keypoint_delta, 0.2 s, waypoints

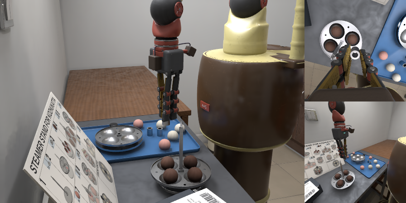R 33 290 789, -1 100 1, -55 -1 84, 20. Camera 490, -1 31 95, 100 2 0

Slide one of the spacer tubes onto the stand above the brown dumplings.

R519480471500500502505500494
